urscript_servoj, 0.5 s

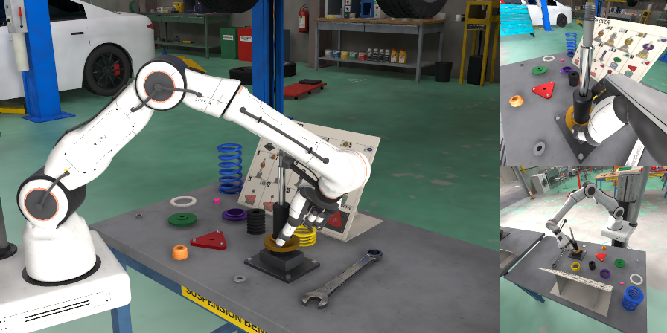R joints 32 41 82 9 101 -118, 562 -142 808, -39 32 -86, 64 77 -1, 37, tips 22 31 176, 22 113 178, 9 64 89, -14 61 79, -31 59 72. Torso joints 380. Camera -114 -1214 1391, 46 83 -31, 87 -49 -2
servoj([0.5660, 0.7119, 1.4242, 0.1530, 1.7694, -2.0538])
rq_move(187)
set_thumb([0.022, 0.031, 0.176])
set_index([0.022, 0.113, 0.178])
set_middle([0.009, 0.064, 0.089])
set_ring([-0.014, 0.061, 0.079])
set_little([-0.031, 0.059, 0.072])
set_torso([0.380])

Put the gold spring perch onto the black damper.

servoj([0.6484, 0.4939, 1.7873, 0.5463, 1.3205, -1.7387])
rq_move(214)
set_thumb([0.023, 0.046, 0.173])
set_index([0.023, 0.098, 0.177])
set_ring([-0.015, 0.062, 0.079])
